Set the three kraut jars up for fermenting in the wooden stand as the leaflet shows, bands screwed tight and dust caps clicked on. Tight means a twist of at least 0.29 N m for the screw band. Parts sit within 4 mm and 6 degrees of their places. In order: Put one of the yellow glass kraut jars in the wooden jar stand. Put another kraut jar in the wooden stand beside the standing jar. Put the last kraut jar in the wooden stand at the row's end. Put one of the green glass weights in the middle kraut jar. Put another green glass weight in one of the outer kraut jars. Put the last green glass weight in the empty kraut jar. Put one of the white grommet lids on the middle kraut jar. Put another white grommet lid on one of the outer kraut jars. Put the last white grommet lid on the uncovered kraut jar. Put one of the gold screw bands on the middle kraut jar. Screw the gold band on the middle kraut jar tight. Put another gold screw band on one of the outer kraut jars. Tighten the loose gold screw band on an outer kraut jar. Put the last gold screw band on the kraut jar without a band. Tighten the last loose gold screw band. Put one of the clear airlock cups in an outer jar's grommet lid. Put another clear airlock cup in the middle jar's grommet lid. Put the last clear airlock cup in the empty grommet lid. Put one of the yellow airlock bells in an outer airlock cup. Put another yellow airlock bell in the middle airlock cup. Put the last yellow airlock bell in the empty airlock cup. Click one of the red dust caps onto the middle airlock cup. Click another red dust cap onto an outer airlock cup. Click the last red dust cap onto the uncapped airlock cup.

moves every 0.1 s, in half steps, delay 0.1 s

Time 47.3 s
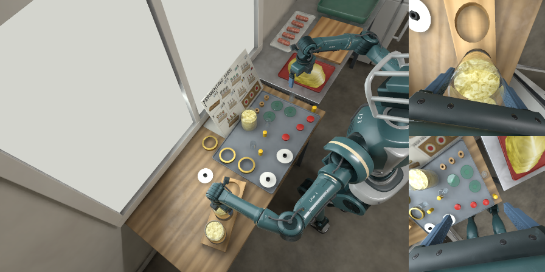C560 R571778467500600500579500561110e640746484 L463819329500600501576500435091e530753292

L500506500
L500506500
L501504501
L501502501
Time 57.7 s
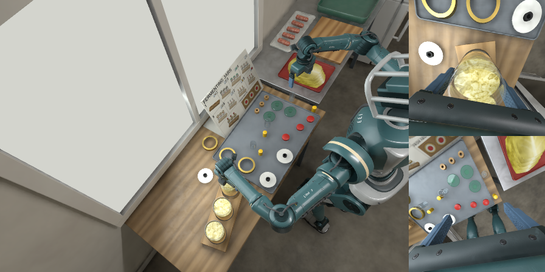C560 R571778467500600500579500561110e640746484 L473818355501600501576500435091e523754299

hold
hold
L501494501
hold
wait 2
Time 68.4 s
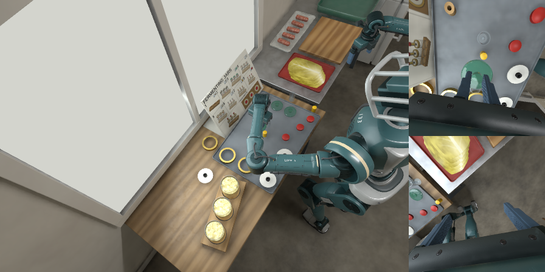C560 R648785497499600500589500546110e718749481 L516816429500600501576501435023e508762354

L449484401
L451484399
L451484402
L449482401
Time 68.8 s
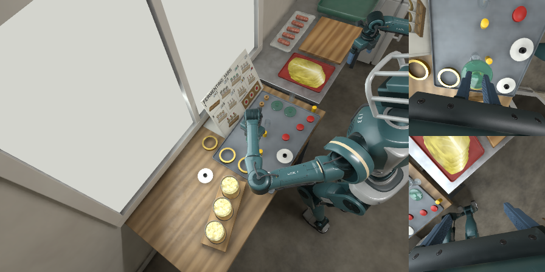C560 R648785497499600500589500546110e718749481 L505813408500600501576501435023e509760333

L449482401
L448482399
L449484401
L449486401
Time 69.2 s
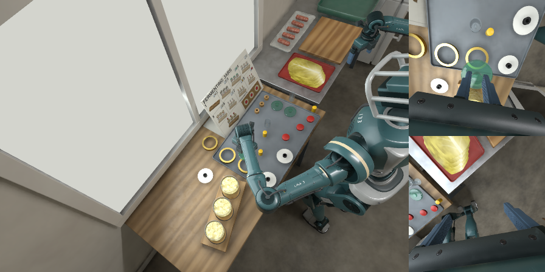C560 R648785497499600500589500546110e718749481 L494809387500600501576500435023e514757314

L449486401
L449484401
L448486399
L446488398
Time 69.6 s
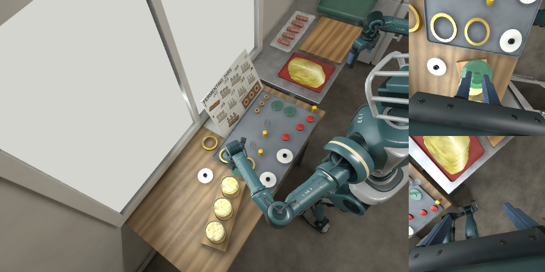C560 R648785497499600500589500546110e718749481 L483806366501600501576500435023e522754301

L447492401e528498466
L447494404e523502472
L450498406
L453504412
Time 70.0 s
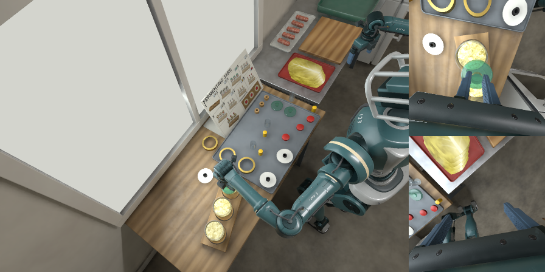C560 R648785497499600500589500546110e718750481 L472804345501600501576500435023e528753293

L465514431
L476516455
L487516475
L494514489
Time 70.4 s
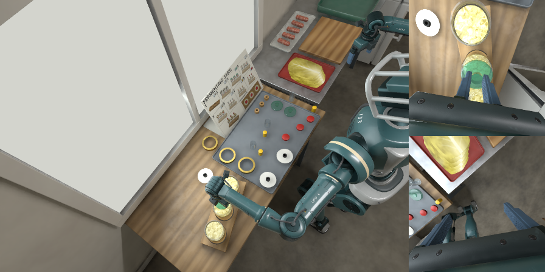C560 R648785497499600500589500546110e718749481 L464807330501600501576500435023e530752291

L498508496
hold
hold
hold
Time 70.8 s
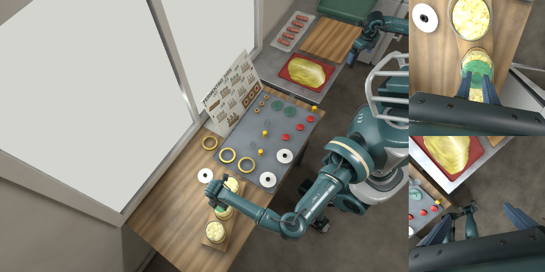C560 R648785497499600500589500546110e718749481 L463809328500600501576500435023e530752291

L501506501
L501514501
L500516500
L500512500
L500512500
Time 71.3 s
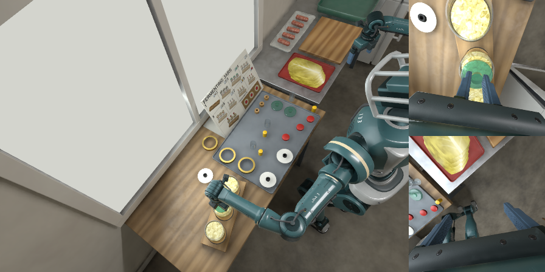C560 R648785497499600500589500546110e718749481 L463811328500600501576500435023e530752291

L500514500
L500518500
L500520500
L500522500
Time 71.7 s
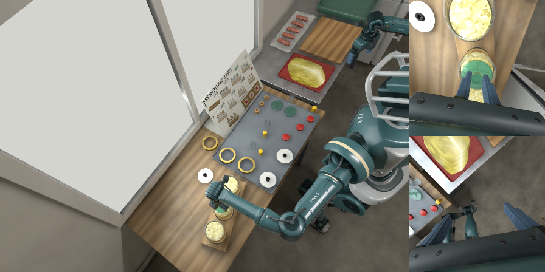C560 R648785497499600500589500546110e718749481 L463814328500600501576500435023e530752291

L500520500
L500518500
L500514500
L501508501
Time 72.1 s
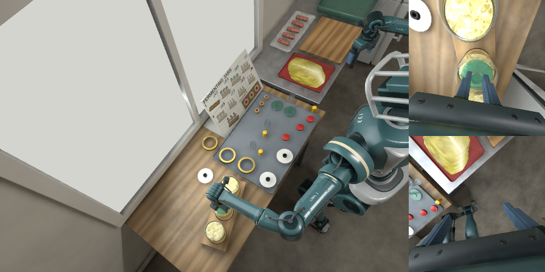C560 R648785497499600500589500546110e718749481 L463819328500600501576500435023e529752292

L500504503
L499502501
hold
hold
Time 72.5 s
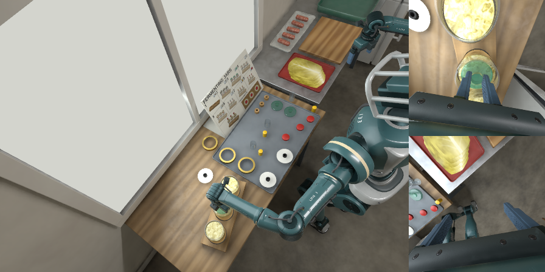C560 R648785497499600500589500546110e718749481 L463820329500600501576500435023e529752292

L500500500500500500514
L500500500500500500513
hold
hold
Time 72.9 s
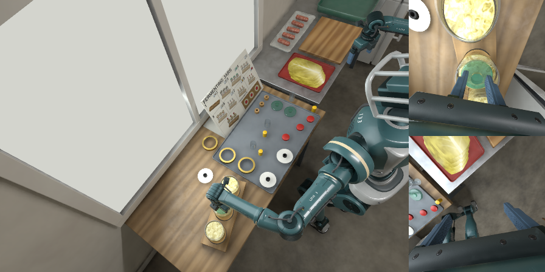C560 R648785497499600500589500546110e718749481 L463820328500600501576500435036e529752292

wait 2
L500480500
L503460505
L513450525
L527452548500500500505
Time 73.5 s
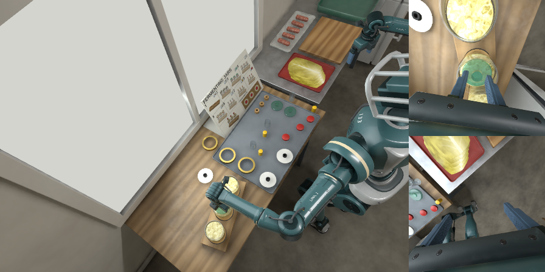C560 R648785497499600500589500546110e718749481 L463816329500600501576500435036e530752292

L539466573
L550484588
L553500596
L552508598
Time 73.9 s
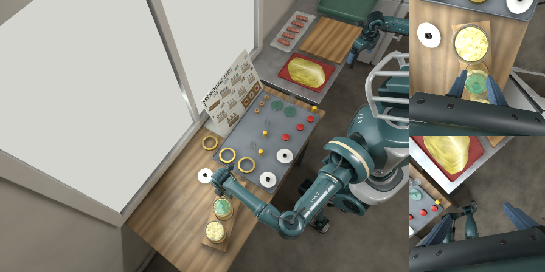C560 R648785497499600500589500546110e718749481 L471809343500600501576501435041e529752293

L553516599
L553518599
L553516596
L555514595501500499504
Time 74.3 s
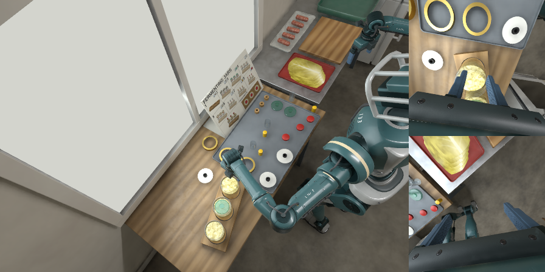C560 R648785497499600500589500546110e718749481 L482811363500600501576500435041e523754299

L555516595
L553516596e462512566
L553516596e463508574
L553516596
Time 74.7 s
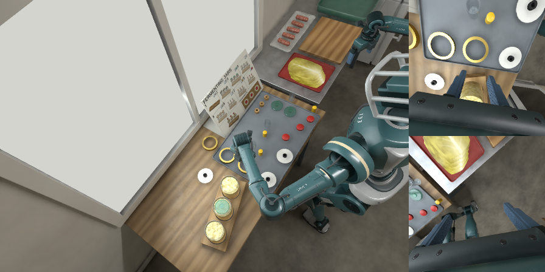C560 R648785497499600500589500546110e718749481 L494815383501600501576500435045e515757311

L555516598
L553516599
L552518598
L553518596
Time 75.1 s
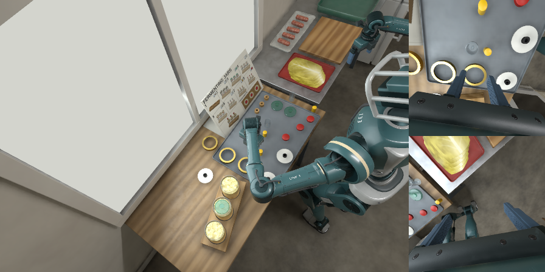C560 R648785497499600500589500546110e718749481 L505818404501600501576500435045e509760330

L553516596e494514602
L553516599e500508602
L552516598
L552518598
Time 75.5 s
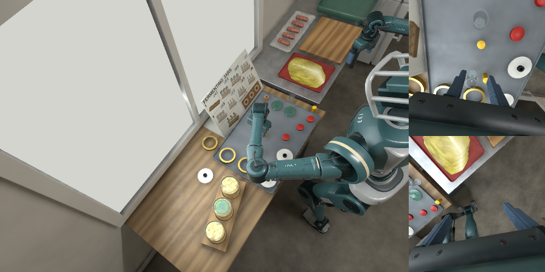C560 R648785497499600500589500546110e718749481 L516822425501600501576500435045e508763351

L551516596
L551516596
L552520598
L551522596
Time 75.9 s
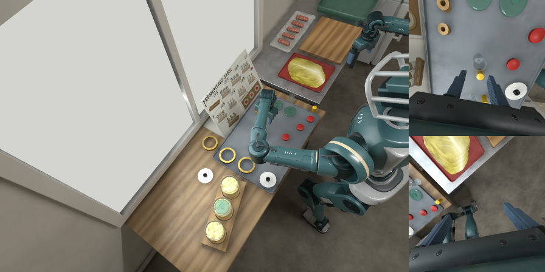C560 R648785497499600500589500546110e718749481 L527825445501600501576500435045e513766373

L552522595
L550522594
L550526591
L546530584
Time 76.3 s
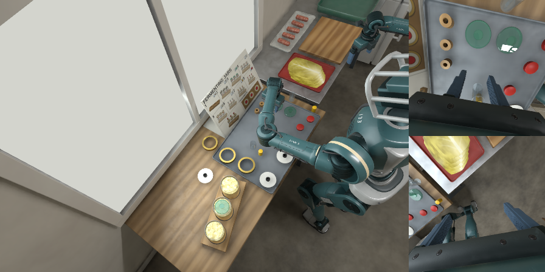C560 R648785497499600500589500546110e718749481 L539830465501600500576500435045e524769393

L536528565501502501500
L524524543
L511520523
L505516512
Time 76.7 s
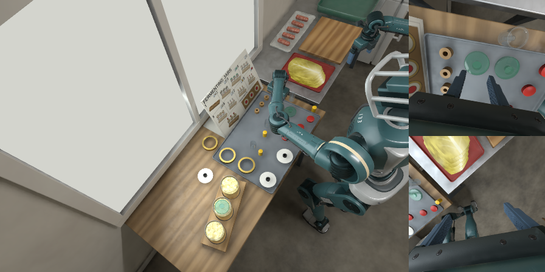C560 R648785497499600500589500546110e718749481 L547836479501600500576500435045e538771406

L500510506
hold
hold
hold
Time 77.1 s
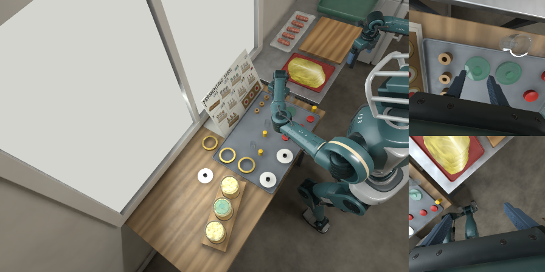C560 R648785497499600500589500546110e718749481 L547838481500600501576500435045e540772408

L500510500
L501522501
L503532500
L501534499
L501528499
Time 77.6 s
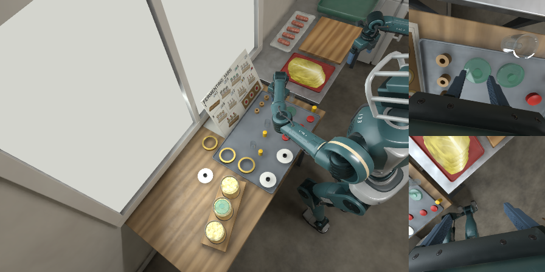C560 R648785497499600500589500546110e718749481 L548842481500600501576500435045e542774408

L500518500500500500472
L500512500
hold
L500504500
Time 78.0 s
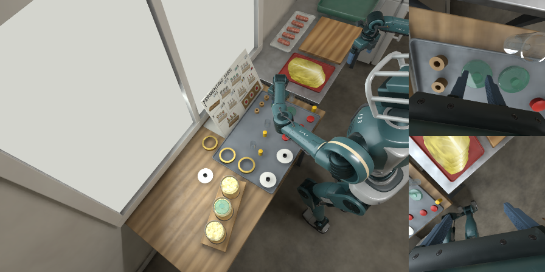C560 R648785497499600500589500546110e718749481 L548846481500600501576500435032e543776408

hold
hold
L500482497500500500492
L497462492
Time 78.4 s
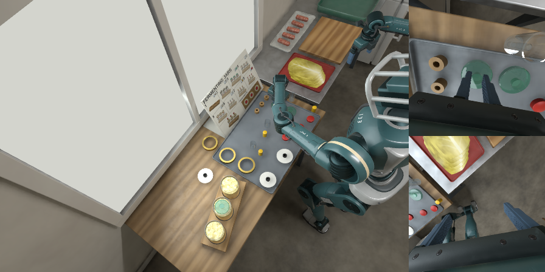C560 R648785497499600500589500546110e718749481 L548847481500600501576500435023e543776408

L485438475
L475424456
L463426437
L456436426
